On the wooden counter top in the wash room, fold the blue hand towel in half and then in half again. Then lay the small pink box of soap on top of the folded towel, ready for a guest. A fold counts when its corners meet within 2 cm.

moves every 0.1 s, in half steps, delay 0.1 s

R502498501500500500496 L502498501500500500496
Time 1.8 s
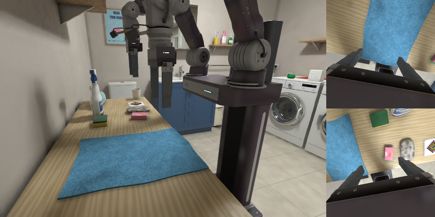C517 R464518442500600500471500596110e518434472 L496531365500600500471500596110e547431387

R510506497500492500500 L506504500500508500500
R520518490498480501491 L513512496500520500491
R532532480499468502500 L523522491499532502500
R541540476499458502494 L530530487499542502494
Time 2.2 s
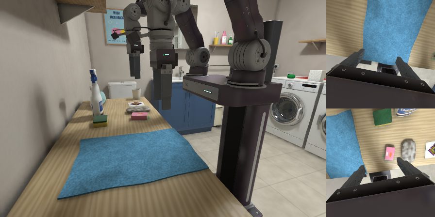C517 R466521441500600500462500593101e519433472 L497532364500600500480500598101e547431387

R548546472499452502500 L534534486499548502500
R550550471499448502493 L534536486499552502493
R549552469499446504500 L534536488496552501500
R549550469497446503494 L536536488496552501494
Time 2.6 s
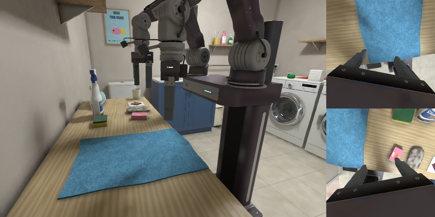C517 R476531435498600499432499574088e522433469 L504540361498600500516500599088e548431385

R552550471497448503500 L536536488496554501500
R552550471499448502494 L535536486496554501494
R552552471499446502500 L535536486496554501500
R549552469497446503494 L534538486494552502494
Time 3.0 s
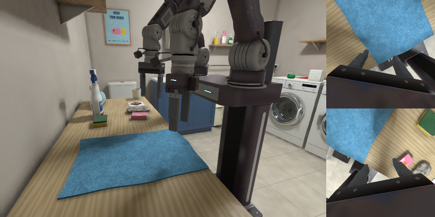C517 R486542428496600497410498543076e524433465 L511548358497600498552503585076e548432382

R550552471497448503500 L534538486494552502500
R550550471499448502494 L534536486494554500494
R550550471499448502500 L536536488496554499500
R549550469497448503496 L534536488496552499496
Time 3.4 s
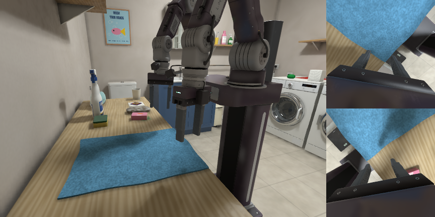C517 R496554421496600495400496505064e524436458 L518556355495600497580506559064e547434378

R546552472497454503500 L534540488494546500500
R543558475499462502500 L532546489494538500500
R534560480498474501500 L526552490496526499500
R523558487498488501500 L521554492498512499500
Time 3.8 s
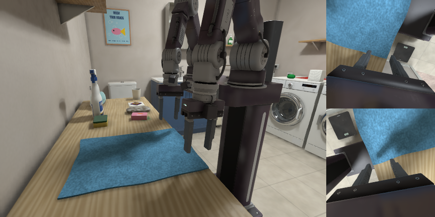C517 R505566415495600493404494474060e525442449 L524566352494600496595507532060e545437372

R514550492 L515548494
R511538495 L512538497
R508522498498500499500 L508522500
hold
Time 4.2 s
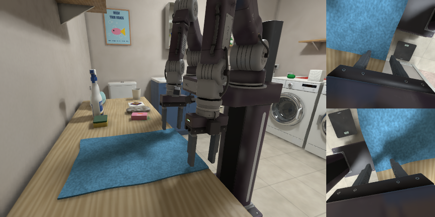C517 R508575413495600493404493471060e524449442 L527576351495600495596506529060e540445364

hold
hold
L502498499
hold
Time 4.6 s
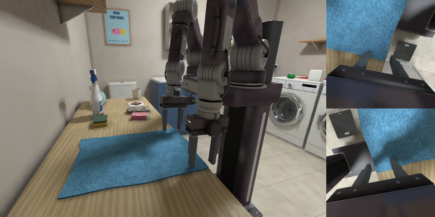C517 R508576413496600492404494471060e523449441 L527576351495600495595507529060e540446363

hold
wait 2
R501498504 L501496504
L502496506
R501498504
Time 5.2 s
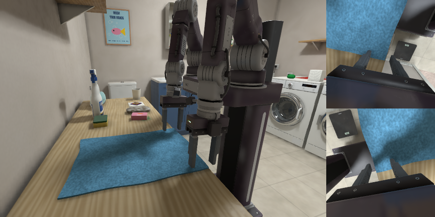C517 R508576413496600492404494471060e523449441 L527576351495600495595507529060e540446363

hold
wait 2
R501500504 L499500502
R500504506500502500500 L495502505500502500500
R498506509 L492504509
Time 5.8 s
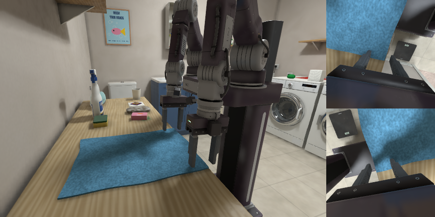C517 R509576414496600492404494471060e523449441 L527576351495600495595507529060e540446364

R498506509500502500500 L492506509500502500500
R498506507 L495508505500502500500
R499510504 L499508504
R501512502 L501510502
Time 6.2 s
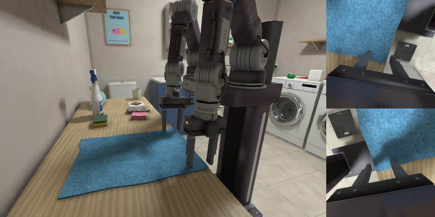C517 R508577415496600492404494473060e522450441 L526578352495600495596506528060e538447364

R501496502 L501498502
L501496502
hold
hold
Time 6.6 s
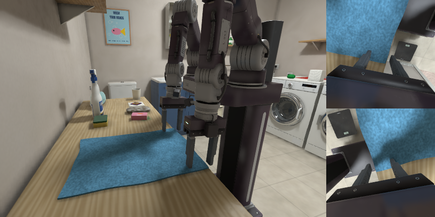C517 R508578415496600492404493472060e522450441 L526578352494600495596507527060e538447364

hold
hold
R499498504495500504500 L502498499497500503500
R495496505490500507500 L501496496493500506500
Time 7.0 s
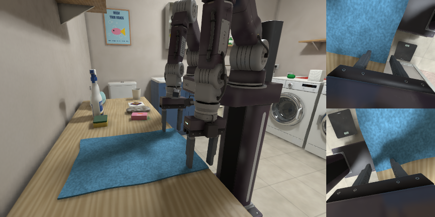C517 R508578415496600492404493473060e522450441 L526578352494600495596507527060e538447364

R490496503 L494496493493500506500
R483496499 L484496494
R480494495 L480492495500500500500
R480490497502500499494 L480488497502500499494
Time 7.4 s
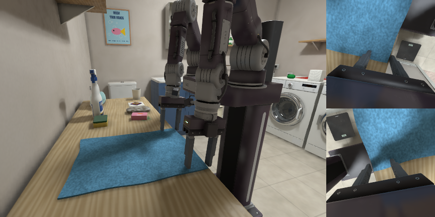C517 R505577415493599488404489473060e522450442 L524577351491599492596511527060e538447364

R485486498504500499500 L485488498501500498500
R492488500506500498473 L491488498503500497479
R498492501506500498500 L498492501503500497500
R503498503505500496479 L503496503503500497479
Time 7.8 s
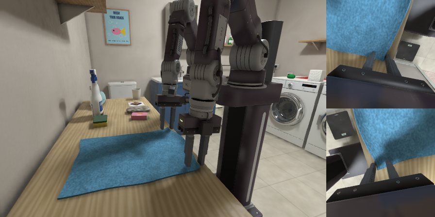C517 R503575414494599491404492473033e521449443 L521575350493600494596508527033e538446365

R507502504505500496500 L507500504503500497500
R510504505503500497488 L509502504503500495488
R509502504503500497500 L509502504503500495500
R507502504505500496500 L510504505
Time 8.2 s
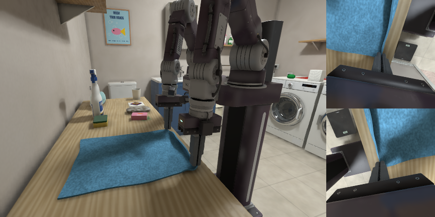C517 R504575414496600494404494472003e521450442 L522575350496600496596505527003e538446365

hold
L505504503501500498500
hold
hold
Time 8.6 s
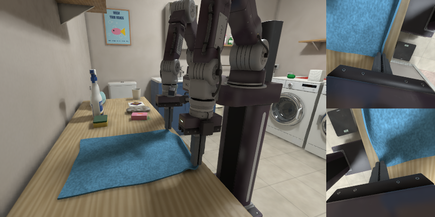C517 R504575414497600496404496472003e521450442 L523575350497600497596504528003e538446365

R512492507501502498500 L514492506
R524478510501502496500 L524480510
R535464513502500491500 L535464513
R544454515501500489500 L544452515501500498500
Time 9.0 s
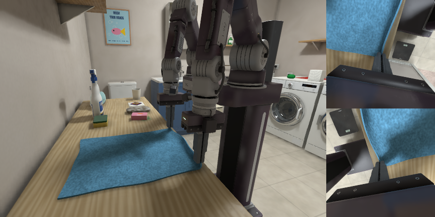C517 R507572415499600497404498473002e522448443 L525572351497600497596504527003e540444366

R555452518502500487500 L555450518503500497500
R562456520502500487500 L562456520507500494500
R564464519502500487500 L566464521508500491500
R564470519502500487500 L564472519510500491500
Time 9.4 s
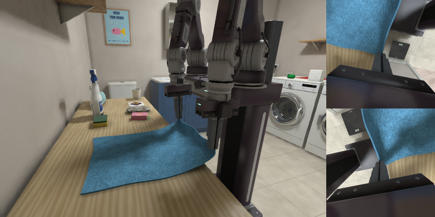C517 R518563419507600498404506473002e528441448 L537563355499600500596501527003e550436370

R555476518502500487500 L555478518510500491500
R546480516503500489500 L546480516508500491500
R537486514504500491500 L537484514507500494500
R530488510 L528488511507500496500
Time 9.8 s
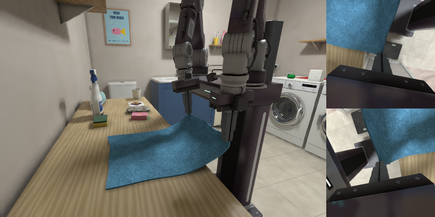C517 R529558422515599500405514473002e532437452 L548558358504600506596495527003e558432373

R517494508 L516492506
R505496503499500498500
L501498502499500498500
hold
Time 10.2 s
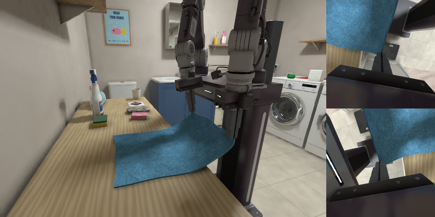C517 R532557423517599501405516473002e534436453 L551557358505599509596493527003e560431374

hold
hold
R501500502
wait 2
R489496497499500502500 L489496499498500501500
R471490492498500507500 L473490493496500501500
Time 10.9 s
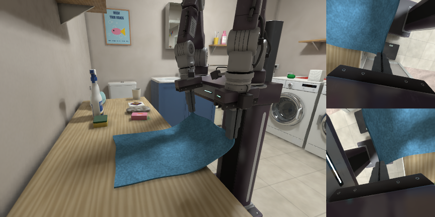C517 R532557423517599501405517473002e534436453 L551557358505599509596493527003e560431374

R448482486496500514500 L450484485492500502500
R430478481495500518500 L430478481489500505500
R418474476493500521500 L418474476490500509500
R411472473496500522500 L411470473491500511500
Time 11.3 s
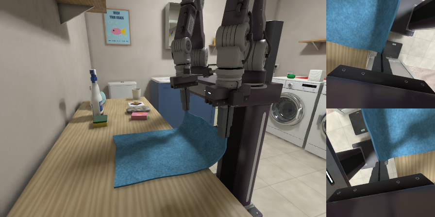C517 R523554419509600498404508473002e533435455 L541554355504600503596495527003e558430377

R409470472497500520500 L409472472494500508500
R408472470499500513500 L409472472
R406478471 L409478472
R406486471 L406486471
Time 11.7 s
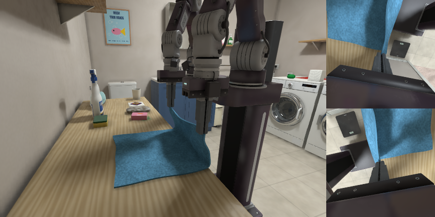C517 R504548413498600496404497472002e529436455 L523548349500600499596501527003e553431378

R407496473 L406496471
R407506473499500504500 L409504472
R409516472 L411516473
R411526473 L413526473501500502500
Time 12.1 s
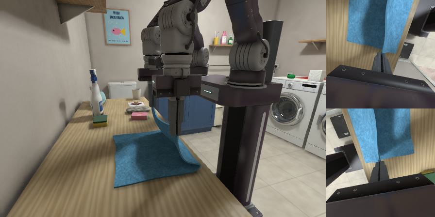C517 R485547407498600496404497472002e519443451 L503547343500600499596500528003e542438374

R416538474 L418536474
R422546474 L423546476
R431552478 L432552480
R443554481 L443554483498498501500
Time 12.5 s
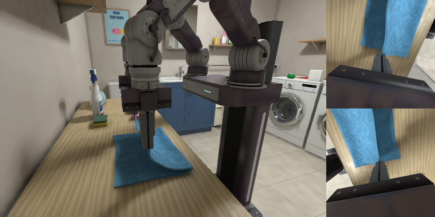C517 R467554402498600497404497472002e508457445 L486555338500600500596499527003e530451368

R454554486499500504500 L456552485
R468548490 L466548491
R477540494 L477540494
R484530496 L486528496501500502500
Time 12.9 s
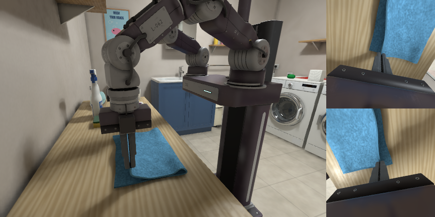C517 R457565398497600497404496472002e501472442 L475566334501600500596499528003e522465365

R491518498 L493516498
L498506499
hold
R502498501
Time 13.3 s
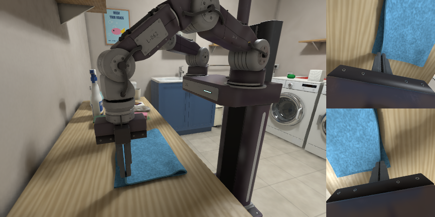C517 R454570397496600497404495472002e500477441 L473570334501600500596499528003e520470363

hold
hold
R499500502 L501500502
R494506502 L496506501
R490514503 L494512500
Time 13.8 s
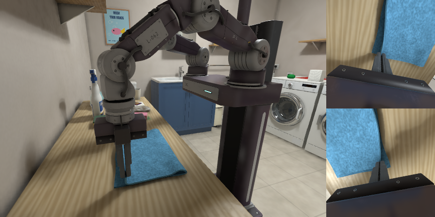C517 R454570397496600496404495472002e500478441 L473571333500600500596500528003e520471363

R490516503499498502500 L494514500
R492510502499498502510 L496510499498500501510
R499504502498500501505 L498504501499500502504
R501502502500500500520 L501500502499500502522
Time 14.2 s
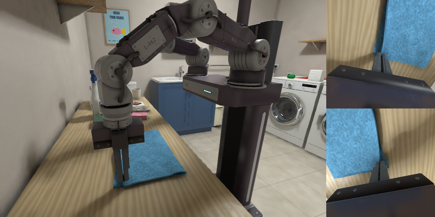C517 R452573397495600496404494472006e499481441 L472573333501600500596499528003e519474363

R501496502 L501496502
R502494501500500500535 L501492502500500500536
R502486501 L501484502
R503476503498502501514 L501476504500498500513
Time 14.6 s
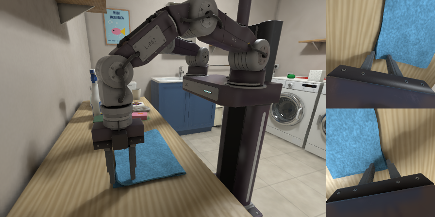C517 R452573397496600496404495472040e498481441 L471573333500600500596500528041e519473363

R508458506498508501500 L499458513499492498500
R515448508496518501503 L496448528499482498505
R530462510494538502500 L486462554498464499500
R541484513492554502504 L478484577495450497504
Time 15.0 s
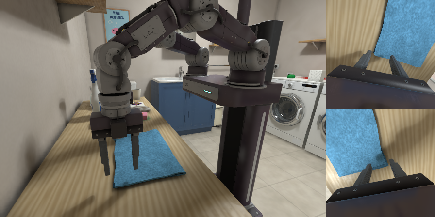C517 R453566398495600495403494478057e500473442 L471566335500600500594500534059e520469365

R546496516490562501500 L475498588495442497500
R547498518487562499504 L474500591496438499505
R546496516487562499500 L474500591494438500500
R548496515487562498503 L476498592494438500505
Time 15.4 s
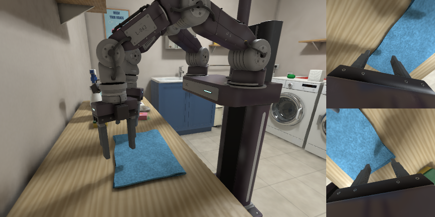C517 R462564400490599490402492520065e506460445 L466564352502600496573501568068e516465375

R548498515484564496500 L476498590494438502500
R548498515484562496504 L474500591493438504504
R546498516484562494500 L474500591493438504500
R546498516484560494503 L475500588493440504503
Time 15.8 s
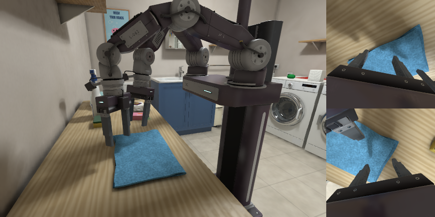C517 R472563403486598485421498562072e512452447 L460564370504600492537506593077e512466387

R544498515483558492500 L477504581493444506500
R541500513485552492500 L480512574494448508500
R534510511488544493500 L483522563496456507500
R529520508490536495500 L486528554495464505500
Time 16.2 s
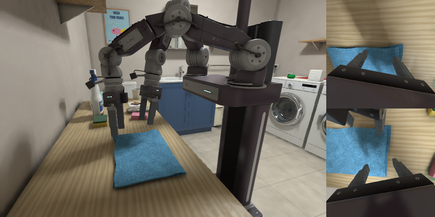C517 R480563406483597480453510588075e516446449 L455566388504599488496512599080e510470398

R520530505493526496500 L489526541497472505500
R514534504495516497500 L490520532499480504500
R509524504497508497500 L494510516501488502500
L500502506
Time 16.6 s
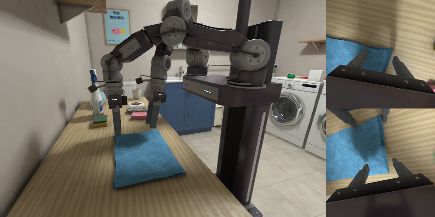C517 R485569407482596478472516595075e516448447 L452571397504599486475514596080e507477403

R504498499498500501500
hold
hold
hold
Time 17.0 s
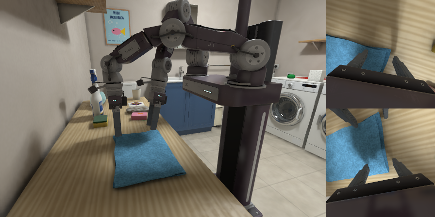C517 R485570407482596477473518595075e516449446 L452572397504599487473514595080e507477403

hold
hold
R502500499 L502498499
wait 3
R505510495 L502510501
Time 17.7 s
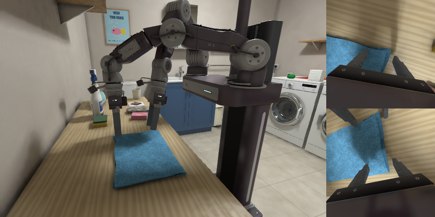C517 R485571407482596477473518595075e516449446 L452572397504599487473514595080e507477403

R505520488502500499500 L502522501
R505522488 L502524499
R504518493500500500500 L503518497
R503512497 L503510497
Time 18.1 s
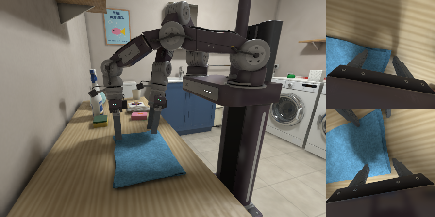C517 R486574405483596478473517595075e515452444 L452576397504599487473514595080e507480403

R503506497 L503506497
R504502493500500500500 L505502495
R505500490 L505502490
R505498488 L506500486498500501500
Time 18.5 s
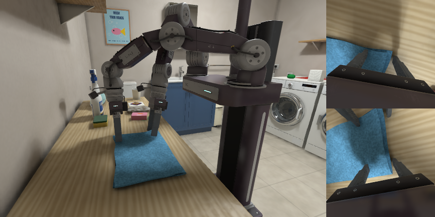C517 R486576404483596478473517595075e515454443 L453577396504599487473513595080e506480403

R506496486499500498500 L507498481
R506492486498500499500 L507492481496500499500
R507486488494500502489 L506486486495500497490
R506482492493500504500 L505482495493500498485
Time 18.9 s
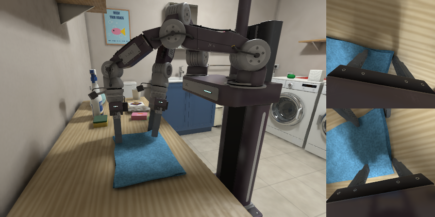C517 R487575401483596477473518595075e516454442 L453576393504599486473515595080e507478401

R505484496491502505482 L502484501493500498466
R504492499491502505500 L501492504493500498500
R503500503491502507480 L501500504493500498480
R500504506 L500504506
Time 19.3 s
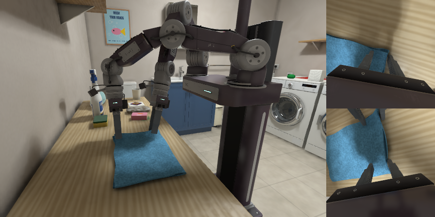C517 R487573400480594471474523594031e517452443 L454574393506598481473520594031e507478403

R498504509499500502474 L499504511498500501474
R498504513499500502500 L498502513
R498504515 L498502515
R498504515 L498500515
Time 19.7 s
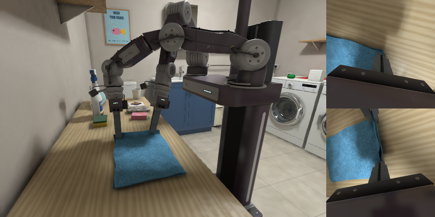C517 R487573402477592469473525593005e517452443 L453575395506598480473521594005e507480404

R498502515 L498500513
R499502511
hold
hold
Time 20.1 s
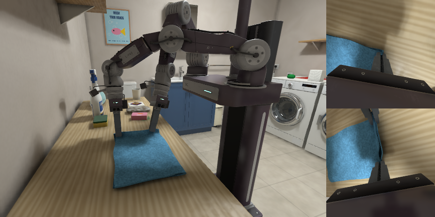C517 R486573404477592469473525593005e516451444 L453575397506598480474521594005e506482406

R504486493 L504482491502500499500
R509468481 L507462479504500501500
R514450463499500498500 L513444465508498500500
R520442446497498497500 L519438451512498499500
R524442433498498494500 L521438436514500498500
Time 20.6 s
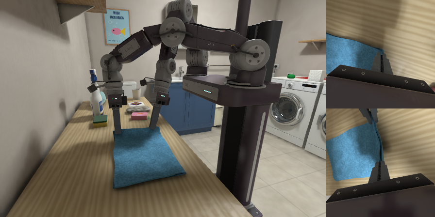C517 R487568400478593469474525593005e519448445 L453569393506598483473518595005e508475402

R528446423 L522444425516500499500
R528454417499500496500 L526456418517498501500
R530464415496498495500 L530466415519498501500
R531476412496498493500 L529480413520500503500
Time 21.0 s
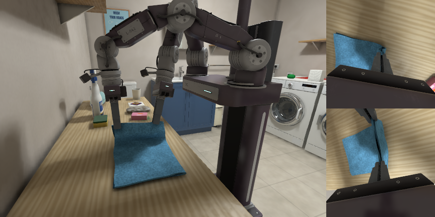C517 R491557385481593469474526593005e525446444 L458557378505600494473507596005e512465390

R529486413496498493500 L527492411518500505500
R529498413496498495500 L527506411517498508500
R530510415496498495500 L528516415517498508500
R526520422 L524528424515498508500
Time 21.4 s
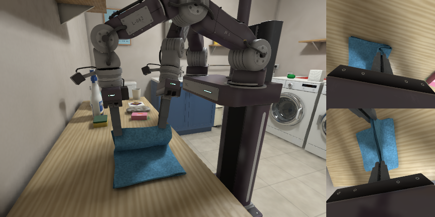C517 R497554367485594468474527593005e527453436 L463556359502600508473493596005e517464376

R523528433497498497500 L521536436511500509500
R517532449 L515538452509500508500
R514534461 L511536466506498507500
R509530474496500499500 L508530477504498505500
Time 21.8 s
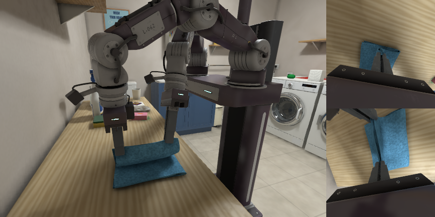C517 R502560352488594468474528592005e529465428 L468563344497598517473482595005e520470364

R506522484 L506524484503500503500
R504512493498500499500 L504512493
hold
hold
